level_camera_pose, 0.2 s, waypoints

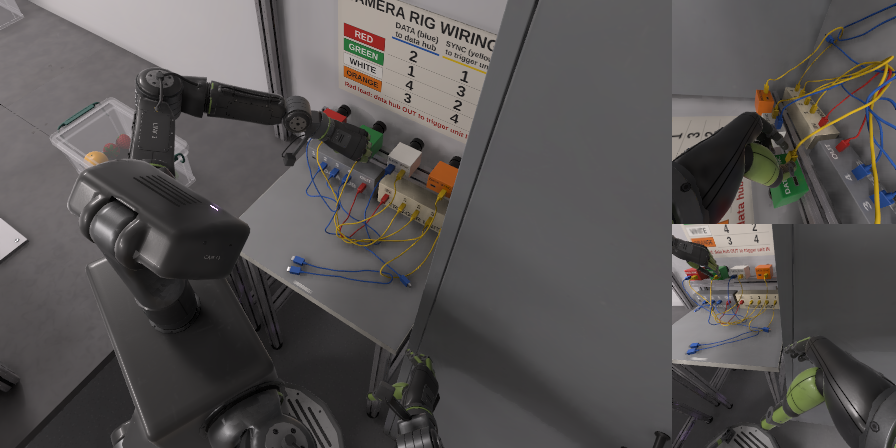R 101 950 313, -44 78 44, 71 1 70, 96, tips 15 -12 123, 21 106 124, 4 106 125, -13 107 122, -28 104 102. L 52 901 867, 37 78 50, -81 0 59, 10, tips 15 -29 124, 15 -65 125, 6 -44 71, -10 -41 62, -22 -40 56. Base. Camera 1085, -1 81 58, 100 1 0
R525737328456578544571501570096t500500500i500500500m500500500r500500500l500500500 L513725467537578550419500559010t500500500i500500500m500500500r500500500l500500500 B500500500

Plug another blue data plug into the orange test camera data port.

L510722461538579549421500561010i499500499m500500502r500500502l501500501
